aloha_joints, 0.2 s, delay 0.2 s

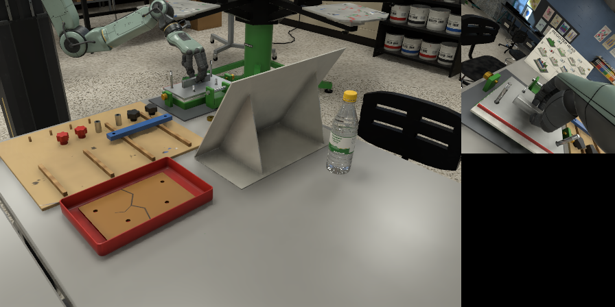R joints -34 10 106 -34 -80 40, 600 222 984, 19 -7 -98, 96 -19 20, 16, tips 20 40 149, 30 76 150, 10 75 150, -13 51 68. Torso joints 750. Base. Camera 1517 -847 1502, -50 70 -51, 81 59 1
[-0.599, 0.169, 1.854, -0.595, -1.404, 0.692, 0.14, 0.020, 0.040, 0.149, 0.030, 0.076, 0.150, 0.010, 0.075, 0.150, -0.013, 0.051, 0.068, 0.750, 0.000, 0.000, 0.000]

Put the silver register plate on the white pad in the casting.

[-0.595, 0.188, 1.894, -0.588, -1.452, 0.655, 0.25, 0.020, 0.033, 0.149, 0.030, 0.081, 0.150, 0.009, 0.080, 0.150, -0.013, 0.049, 0.078, 0.750, 0.000, 0.000, 0.000]
